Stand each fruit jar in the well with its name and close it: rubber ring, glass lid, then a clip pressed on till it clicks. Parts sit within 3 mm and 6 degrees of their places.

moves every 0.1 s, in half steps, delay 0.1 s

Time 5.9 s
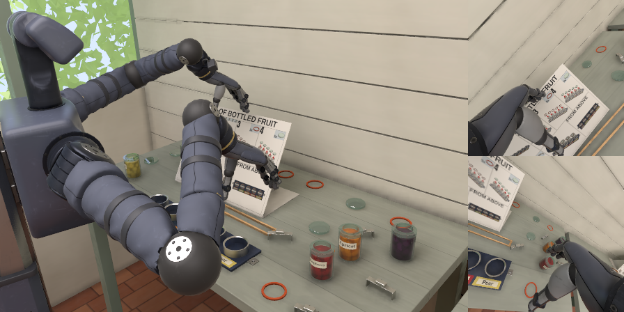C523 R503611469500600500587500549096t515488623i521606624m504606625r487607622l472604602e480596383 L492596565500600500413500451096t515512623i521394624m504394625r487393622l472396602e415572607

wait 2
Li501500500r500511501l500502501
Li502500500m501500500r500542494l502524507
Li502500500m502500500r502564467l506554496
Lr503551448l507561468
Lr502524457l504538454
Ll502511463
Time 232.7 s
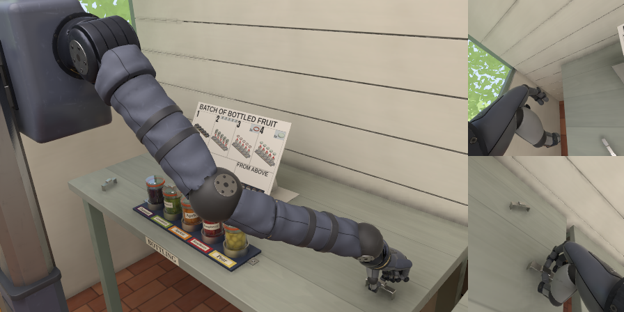C523 R577667448505600505575493566002t518533607i519557608m506544568r490541561l479539555e489585415 L374592626500600500464500407069t516495625i523412625m507411626r490460566l479461560e293521574

R500496500m500500497r500501497l500501498
R500474500
R496446501
R481424508m500501498r499501498l500501498
R463414518500498500500
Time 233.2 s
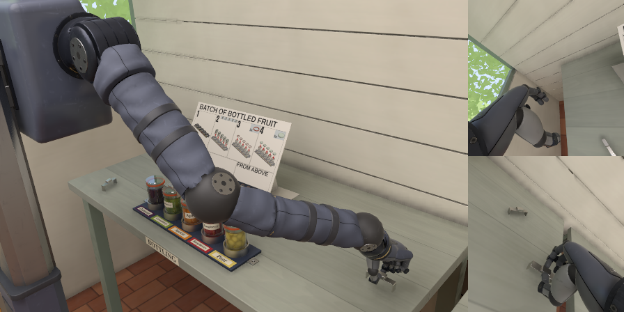C523 R576660449505600505575493566002t518533607i519557608m506544565r490541557l479540553e488583410 L375592626500600500464500407069t516495625i523412625m507411626r490460566l479461560e293521574

R446418529
R432432540
R422446546
R416456548501498502500
R412466550
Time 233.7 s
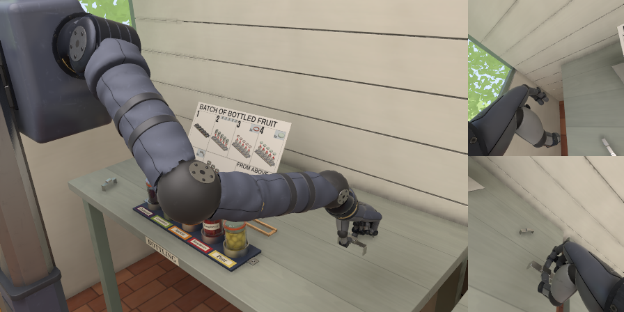C523 R559641458506600504574493567003t518533607i519557608m506545563r490542556l478541551e481571392 L374592626500600500464500407069t516495625i523412625m507411626r490460566l479461560e293521574

R410474550
R410480550
R410482550
R408486551
R406492552498498501500
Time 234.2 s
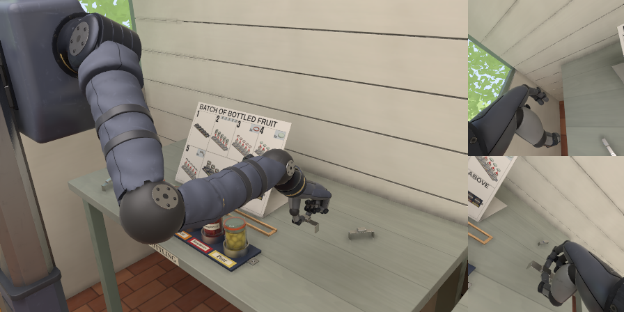C523 R534634471505600505574493567003t518533607i519557608m506545563r490542556l478541551e467576389 L374592626500600500464500407069t516495625i523412625m507411626r490460566l479461560e293521574

R406494552
R408496551501498502500
R408498551501498502500
R408502551
R414508549500498500500
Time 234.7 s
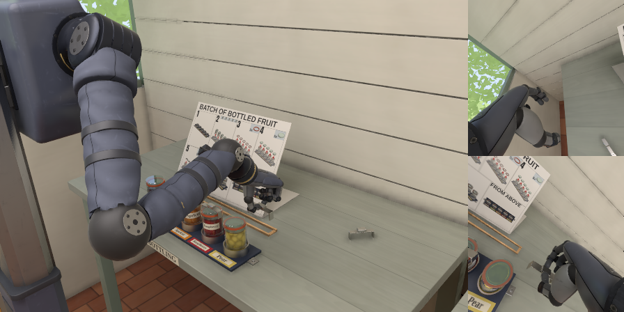C523 R509633484505600505573493568003t518533607i519557608m506545563r490542556l478541551e452587394 L374592626500600500464500407069t516495625i523412625m507411626r490460566l479461560e293521574

R425518543
R446528529
R469530516
R488522507
hold
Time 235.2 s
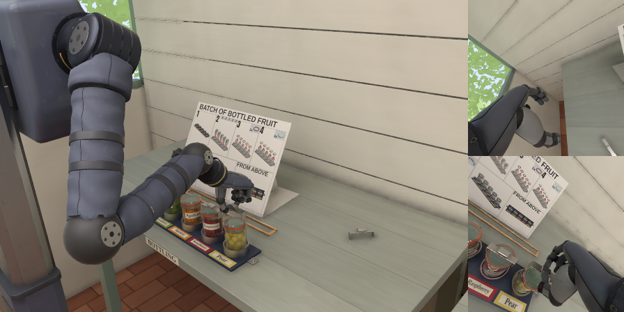C523 R494639492505600505572493569003t518533607i519557608m506545563r490542556l478541551e439594401 L374592626500600500464500407069t516495625i523412625m507411626r490460566l479461560e293521574

hold
hold
hold
R500512500496502498500
R502526499493504498500
R502532499
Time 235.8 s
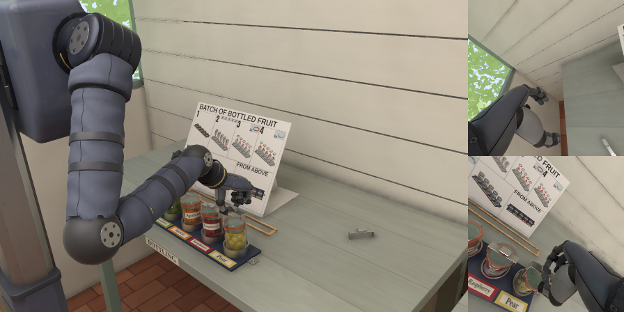C523 R494640492505600504573493569003t518533607i519557608m506545563r490542556l478541551e438594402 L374592626500600500464500407069t516495625i523412625m507411626r490460566l479461560e293521574

R500528500
R499520498
R500514500
R500512500
R499516498
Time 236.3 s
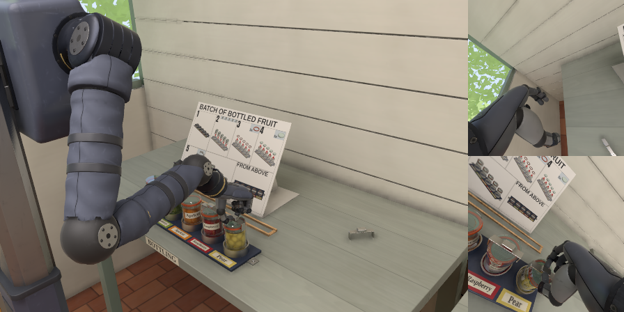C523 R494646492506600502573494568003t518533607i519558608m506545563r490542556l478541551e436595403 L374592626500600500464500407069t516495625i523412625m507411626r490460566l479461560e293521574

R499518498
R499522498
R500524497
R500526497
hold
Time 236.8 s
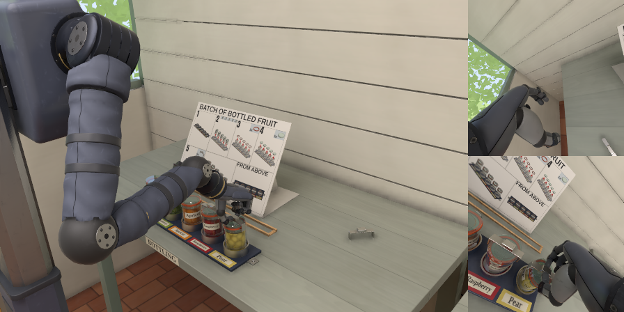C523 R494647492507600503573493568003t518533606i519558608m506545563r490542556l478541551e436595404 L374592626500600500464500407069t516495625i523412625m507411626r490460566l479461560e293520574

R500524500497500502500
hold
hold
R500514497
R500506497
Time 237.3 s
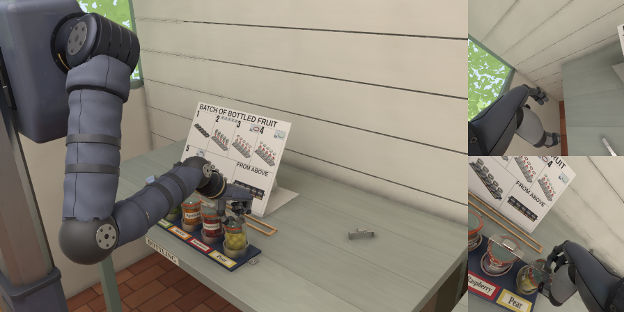C523 R494647492507600502573493568003t517533605i519558608m506545563r490542556l478541551e436596404 L374592626501600500464500407069t516495625i523412625m507411626r490460566l479461560e293521574

R500502497
R500498497
hold
hold
hold
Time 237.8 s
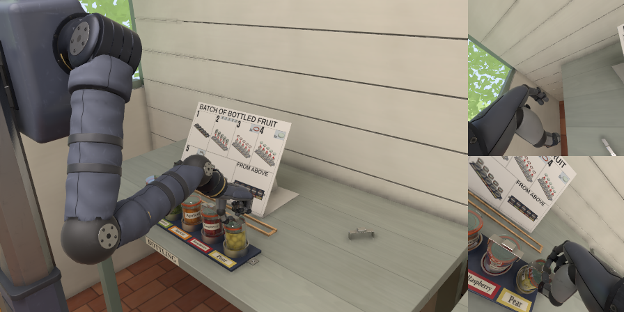C523 R494647492506600502573495568003t517533606i519558609m506545563r490542556l478541551e436596404 L374592626500600500464500407069t516495625i523412625m507411626r490460566l479461560e293521574

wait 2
Rt501509496i501491495
R500500500t500500499i500499500
Rt500498500i500501500
Rt500497500i500503500
Rt500496501i500504500
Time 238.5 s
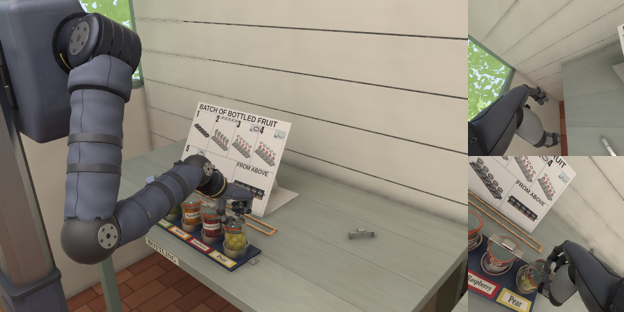C523 R494647492506600502573495568004t517532606i518559609m506545563r490542556l478541551e436595404 L374592626500600500464500407069t516495625i523412625m507411626r490460566l479461560e293521574

Rt500494500i499508499m500499503r500499502l500499501
Rt500497500i499506499m500500506r500498506l501497503
Rm500499507r500499505l501498505
Rt500501500m500500506
Rm500500505r500500502l500500503
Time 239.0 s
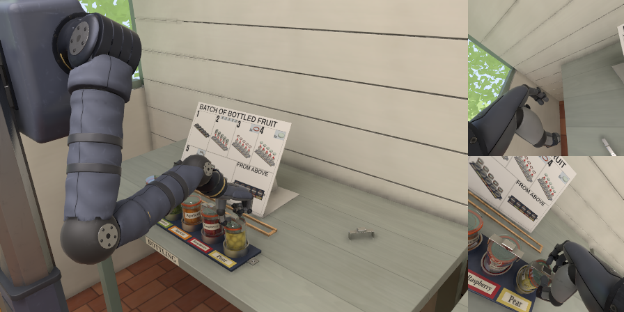C523 R494647492506600501573495568013t517527607i517566608m506544570r490540561l479539555e436595404 L374592626500600500464500407069t516495625i523412625m507411626r490460566l479461560e293521574

Rr500500502
Rm500500502r500500502l500500502
Rr500500502
Rr500500502l501500502
Rr500500502
R503486500500502500500t499494500i499506500r500500502
R508464501500504500500
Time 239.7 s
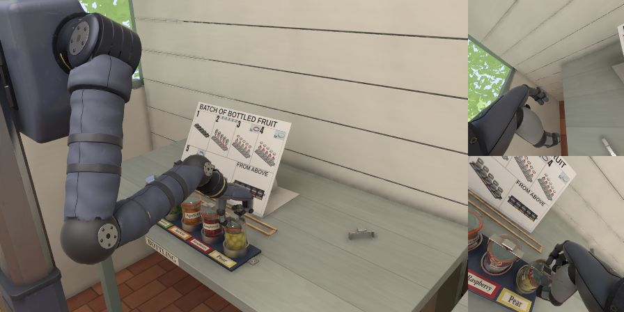C523 R494647492506600501573495568012t517528607i517567608m506544574r490541565l479539559e436595404 L374592626500600500464500407069t516495625i523412625m507411626r490460566l479461560e293521574

R534454504500508500500
R569462507500514500500
R596476509500520500500
R605490512500522503500
R608498512501520502500
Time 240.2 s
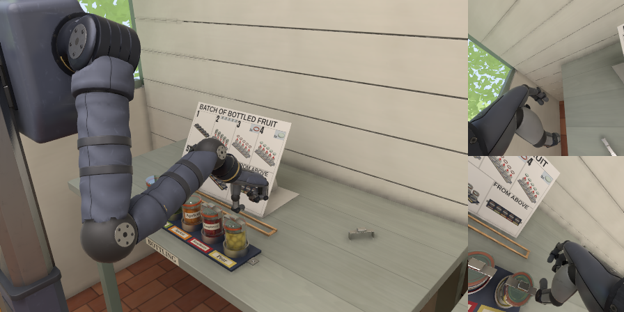C523 R507638494506600501580494560021t516522607i517572608m506544574r490540566l479539559e444599409 L374592626500600500464500407069t516495625i523412625m507411626r490460566l479461560e293521574

R607500511500520500500
R606500509500522500500
R604502510500522500500
R604506510500520500500
R605510512500520500500
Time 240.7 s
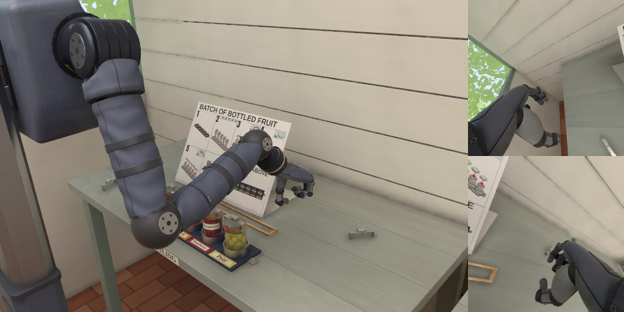C523 R536638497504600500590496543021t516522607i517573608m506544574r490540566l479539559e461603425 L374592626500600500464500407069t516495625i523412625m507411626r490460566l479461560e293521574

R605514512502520499500
R604520510502520499500
R600530508502522499500
R596540509502522499500
R583554509500520500500
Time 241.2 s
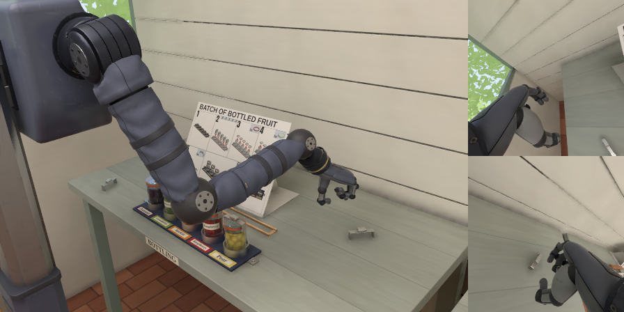C523 R564643500503600500597497525021t516522607i517573608m506544574r490540566l479539559e477601442 L374592626500600500464500407069t516495625i523412625m507411626r490460566l479461560e293521574

R567564509499518498500
R545566506500516497500
R522556503500512497500
R507538499500508497500
hold
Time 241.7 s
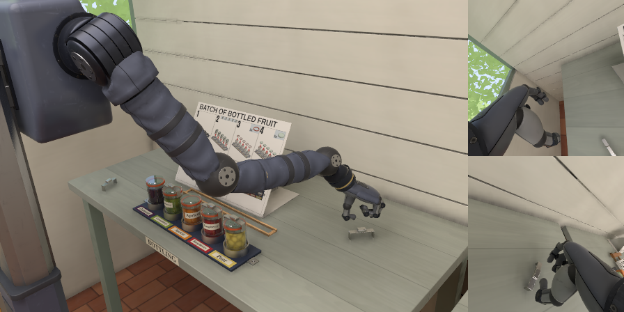C523 R580658502503600500600497509021t516522607i517573608m506544574r490540566l479539559e487595457 L375592626500600500464500407069t516495625i523412625m507411626r490460566l479461560e293521574

R497504500
hold
hold
R500516500
R499530498500502500500
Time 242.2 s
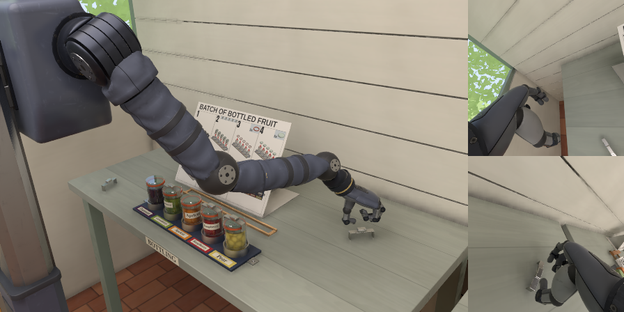C523 R580660502504600500600496508021t516522607i517573608m506544574r490540566l479539559e487595458 L374592626500600500464500407069t516495625i523412625m507411626r490460566l479461560e293521574

R499534498
R500530500
R500518500
hold
hold
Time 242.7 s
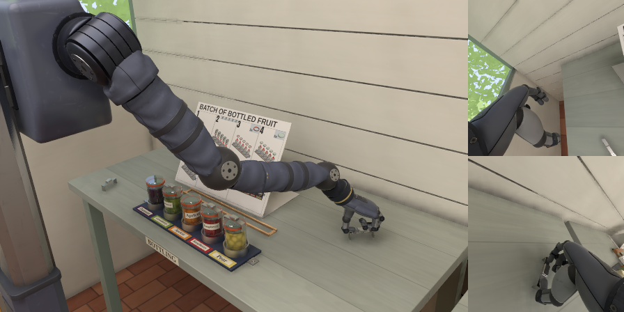C523 R580667502504600500600496507021t516522606i517573608m506544574r490540566l479539559e488594461 L374592626500600500464500407069t516495625i523412625m507411626r490460566l479461560e293521574

Rt501504500i501496500
Rt501505500i501495500
Ri501495500
Ri500495500
Ri500499500
hold
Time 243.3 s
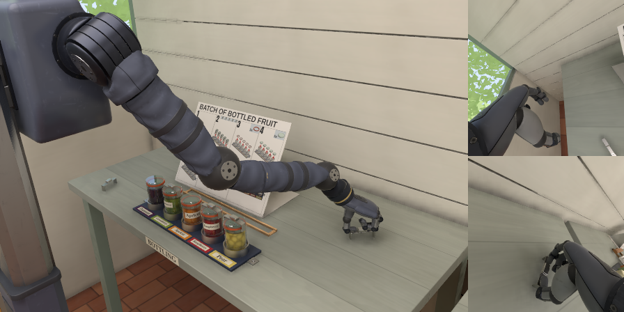C523 R580667502504600500600496507014t517526606i517567608m506544574r490540566l479539559e488594461 L374592626500600500464500407069t516495625i523412625m507411626r490460566l479461560e293521574

Rt501503500
hold
Rt500504500
Rt500503500
Rt500503500
hold
Rt500503498i501494497m500500499r500500499
Rt501509495i502488494m500500497r500500497l500501498
Rt502514493i503483492l501500497
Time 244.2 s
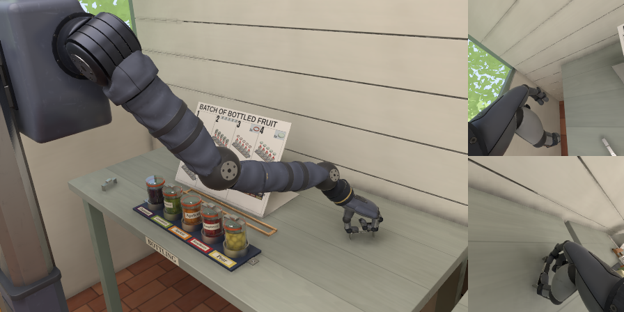C523 R580667502504600500600496507009t517531606i517567608m506544574r490540566l479539559e488594461 L374592626500600500464500407069t516495625i523412625m507411626r490460566l479461560e293521574

Ri503485493m500500497r500500497l501500497
Rt502515493i503484493m500500497r500500497l501500497
Rm500500497
Ri502484492m500500497r500500497l500500498
R500498500500498500500m500500497l500500498
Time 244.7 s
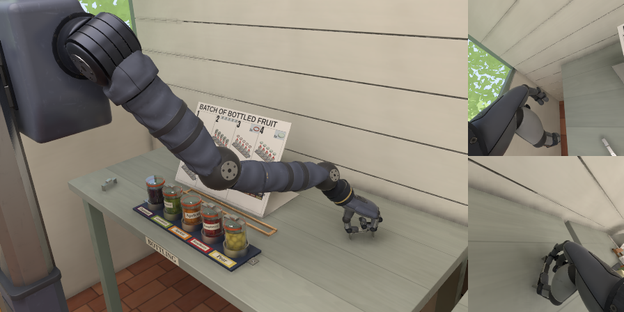C523 R580667502504600500600496507008t518531606i519566608m506544569r490540561l479539555e488594461 L374592626500600500464500407069t516495625i523412625m507411626r490460566l479461560e293521574

R500476500500492500500m500500497r500501497
R497450500500486500500
R488432501500476500500t501516492m500500497r500501498l500501499
R475430504500466500500
R462434507501462502500
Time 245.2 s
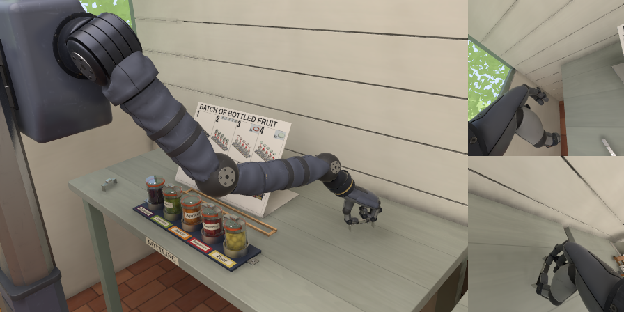C523 R579658503504600500598496517009t518531606i518565608m506544565r490541558l479539553e486596455 L375592626500600500464500407069t516495625i523412625m507411626r490460566l479461560e293521574

R450440511501462502500m500501499r500501498l500501499
R441450513500462500500e489502437
R435458515500462500500
R431464516500462503500
R428470515500462503500
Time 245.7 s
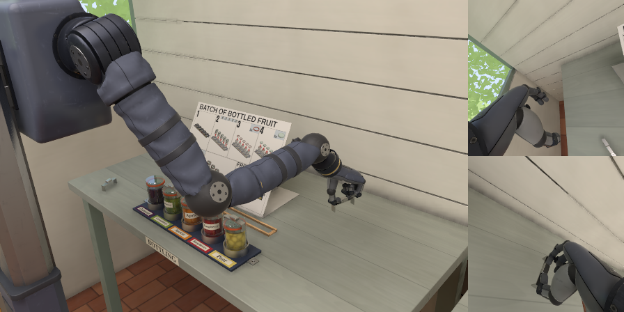C523 R565643505504600501586496550009t518531607i518565608m506545562r490542556l478541551e483598438 L374592626500600500464500407069t516495625i523412625m507411626r490460566l479461560e293521574

R425476515501460502500
R425480515501462502500
R425482515501462502500
R424486516501462502500
R427488516501462502500
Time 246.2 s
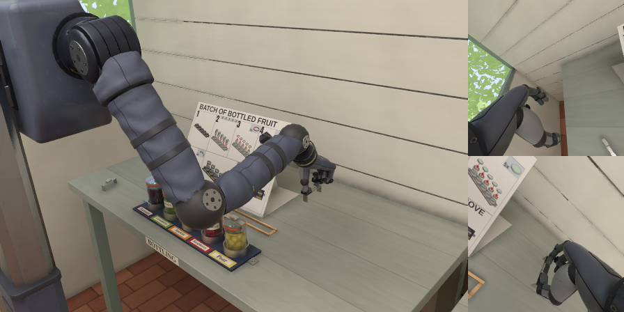C523 R545637509503600503563496577009t518531607i518565608m506545562r490542556l478541551e480596426 L374592626500600500464500407069t516495625i523412625m507411626r490460566l479461560e293521574

R425490518500462503500
R424492516500462503500
R424494516501462502500
R424494516501462502500
R424496516500462500500
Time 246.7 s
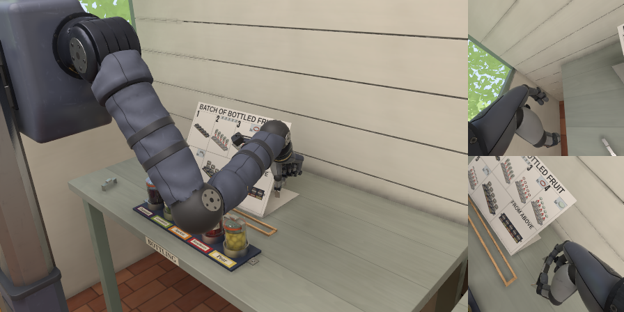C523 R525634513501600503533496594009t518531607i518565608m506545562r490542556l478541551e480594419 L374592626500600500464500407069t516495625i523412625m507411626r490460566l479461560e293521574

R424498516500464500500
R424498516501464502500
R424498516501462502500e500500503
R424498516500462500500
R424500516498462501500
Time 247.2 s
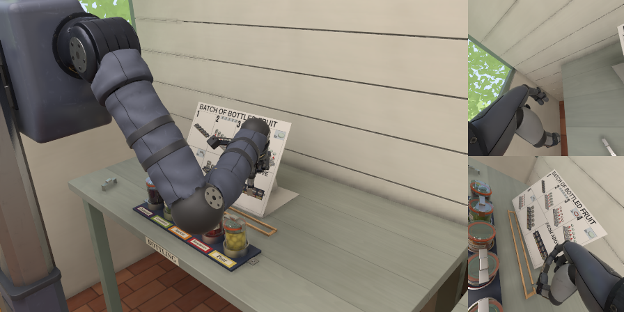C523 R504633517500600504498496600009t518531607i518565608m506545562r490542556l478541551e480592417 L374592626500600500464500407069t516495625i523412625m507411626r490460566l479461560e293520574

R424500516500462503500
R425500518501462502500
R422500517501464502500
R424498516500464500500
R424500516500462500500
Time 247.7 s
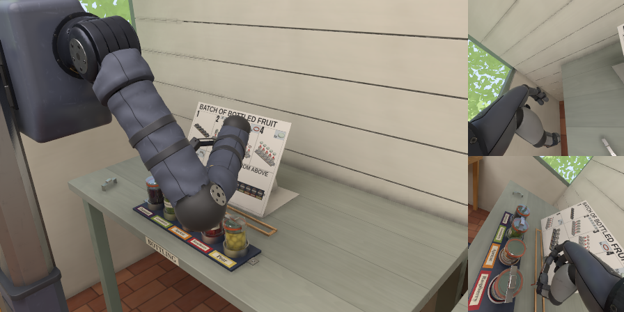C523 R483633522499600503463496593009t518531607i518565608m506545562r490542556l478541551e481594421 L374592626500600500464500407069t516495625i523412625m507411626r490460566l479461560e293520574

R424508516501462502500
R428516515500464503500
R450526511500470500500
R469532506500476500500e492512522
R487522503
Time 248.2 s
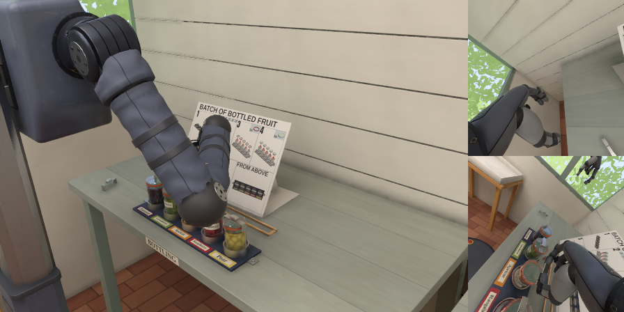C523 R464636525498600503435496576009t518531607i518565608m506545562r490542556l478541551e481596429 L374592626500600500464500407069t516495625i523412625m507411626r490460566l479461560e293520574

R496506501501496502500
hold
Rt500516491r499501500l500501500
hold
hold
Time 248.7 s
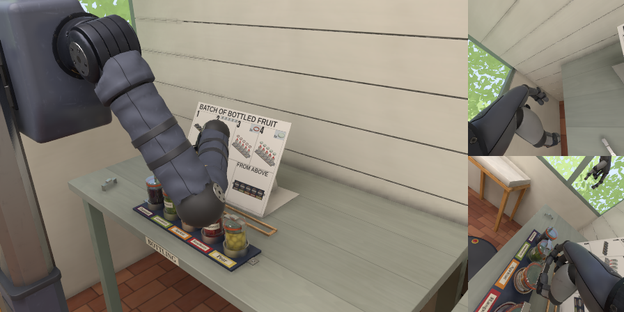C523 R462639526497600503431496572009t518531607i518565608m506545562r490542556l478541551e480598431 L374592626500600500464500407069t516495625i523412625m507411626r490460566l479461560e293521574

R503514500498498494500
R503530500497496490500
R502532499498498491500
R499528498
R499522498
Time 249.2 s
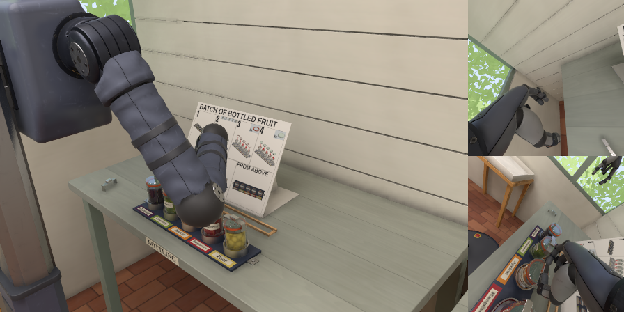C523 R463644526502600502429500571009t518531606i518565608m506545562r490543556l478542551e480598431 L374592626500600500464500407069t516495625i523412625m507411626r490460566l479461560e293521574

R500516500
R502514499
R502516499i502485493
R502520499
R502522499
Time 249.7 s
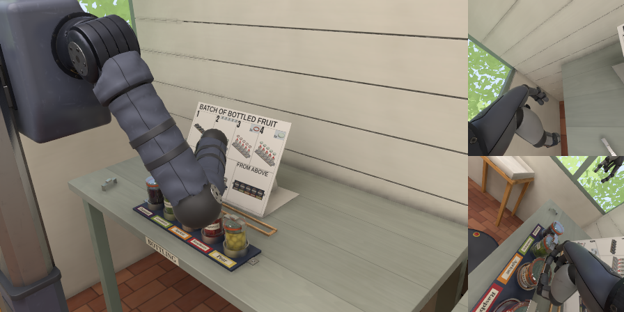C523 R463647526502600503430500571010t517530605i518565607m506545562r490543556l478542551e479598431 L374592626500600500464500407069t516495625i523412625m507411626r490460566l479461560e293520574

R502524499t502516493i503485493
R503526498
hold
hold
hold
R500514497t501514495i502486495
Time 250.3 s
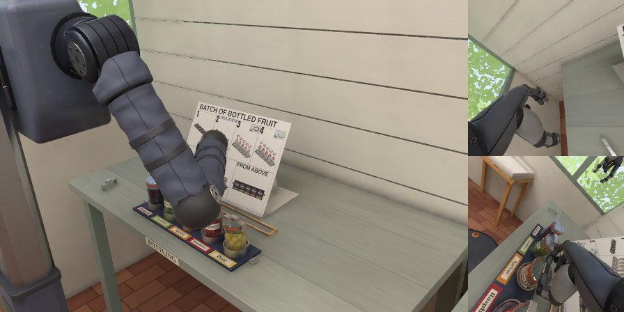C523 R463647526502600503430499571010t518530605i518565606m506545562r490543556l478542551e479598431 L374592626500600500464500407069t516495625i523412625m507411626r490460566l479461560e293520574

R500506497t500512497i501489497
R502502499t500510497i501490497
R502498499t501508497i501492497
Rt501507497i501493497
Ri501493498
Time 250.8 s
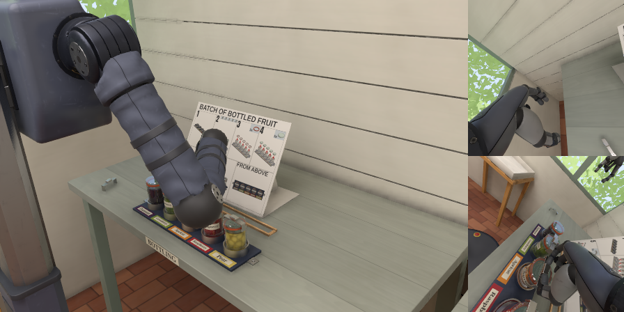C523 R463647526502600502430500571010t518530606i518565607m506545562r490543556l478542551e479598431 L374592626500600500464500407069t516495625i523412625m507411626r490460566l479461560e293521574

Rt500506498i501494498
hold
Rt500504498i501496498
Rt500501499i500498499
Rt500499500i500501500
Rt500497500i500502500
Rt500496501i500503500
Rt500496500i500503500
Ri499503500
hold
